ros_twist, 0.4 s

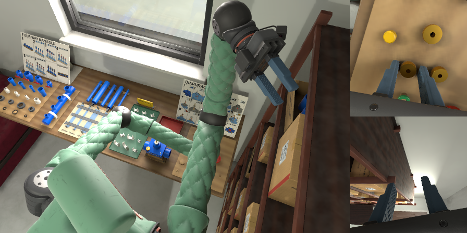R 423 -308 1090, -63 -76 -13, 4 -20 98, 40. L 621 -160 17, 0 0 -100, 95 31 0, 31. Base. Camera 46 -250 1482, 49 23 -84, 44 -90 1

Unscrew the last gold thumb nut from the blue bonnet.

right_twist: {linear: {x: 0.000, y: 0.000, z: 0.000}, angular: {x: 0.00, y: 0.00, z: 0.00}}
right_gripper: {position: 0.040}
left_twist: {linear: {x: -0.004, y: 0.005, z: 0.045}, angular: {x: 0.00, y: 0.00, z: -0.04}}
left_gripper: {position: 0.031}
cmd_vel: {linear: {x: 0.000, y: 0.000}, angular: {z: 0.000}}
